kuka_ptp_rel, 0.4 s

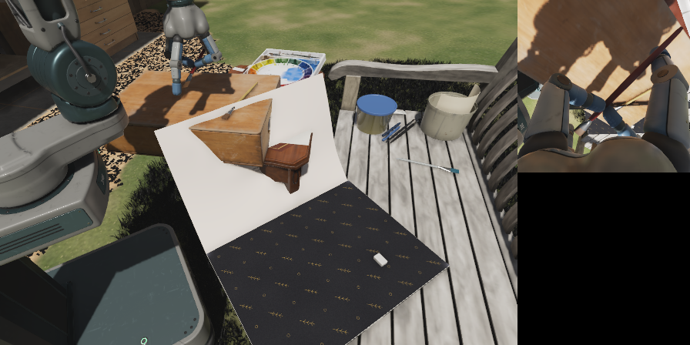R joints -20 -4 -6 127 1 59 68, 466 163 385, 0 -1 -100, 71 -71 1, 2, tips 0 -10 128, 102 0 153, 0 11 127, -102 0 153. Torso joints 405. Camera 290 -564 705, 30 66 -69, 88 -47 -6

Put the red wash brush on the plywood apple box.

PTP_REL {A1 -3.78, A2 -0.52, A3 6.30, A4 1.65, A5 -0.04, A6 -7.95, A7 4.35}
GRIP(0.0)
